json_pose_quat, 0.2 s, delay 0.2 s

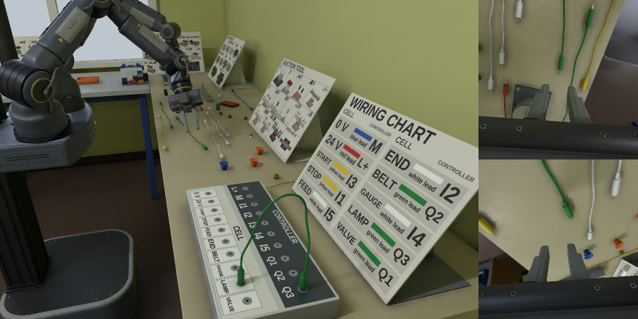R 514 -139 865, 11 -52 -85, 96 -16 22, 26. L 498 237 923, 0 -1 -100, -99 -16 0, 26. Base. Camera 379 -1270 1267, 23 88 -42, 97 -26 0
{"right": {"position": [0.514, -0.139, 0.865], "rotation": [0.245, 0.750, 0.602, -0.124], "gripper": 0.026}, "left": {"position": [0.498, 0.237, 0.923], "rotation": [0.002, 0.760, -0.650, 0.003], "gripper": 0.026}, "base": [0.000, 0.000, 0.000]}

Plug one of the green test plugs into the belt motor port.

{"right": {"position": [0.535, -0.134, 0.854], "rotation": [0.289, 0.666, 0.655, -0.209]}, "left": {"position": [0.499, 0.237, 0.922]}}
